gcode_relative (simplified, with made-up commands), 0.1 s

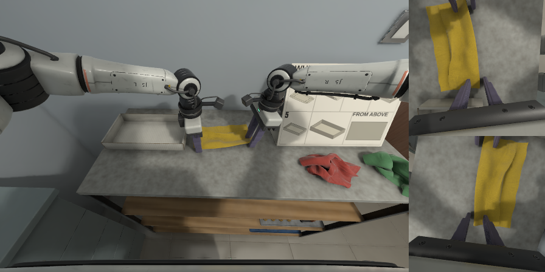R 513 -187 914, -1 9 -100, 100 9 -1, 37. L 488 24 914, 1 -9 -100, -99 -10 0, 37. Base. Head 0 49. Camera 148 0 1352, 66 0 -75, 0 -100 0

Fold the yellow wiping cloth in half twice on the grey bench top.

T1 G91 G1 X0.1 Y-0.1 Z-1.2
T2 G91 G1 X0.3 Y0.2 Z-0.8
